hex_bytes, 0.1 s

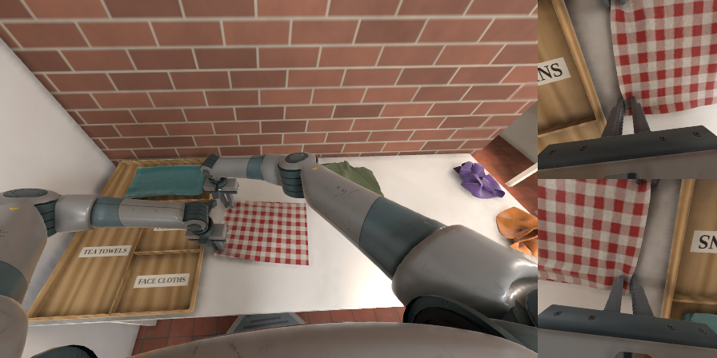R -181 767 474, 6 100 0, -100 6 5, 17. L -198 767 276, 7 100 0, 100 -7 -6, 17. Base. Head -7 51. Camera 1581, 0 77 63, 100 0 0

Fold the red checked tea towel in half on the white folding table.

800800800800800800DFD7FC803801800800800E3C800800800800800
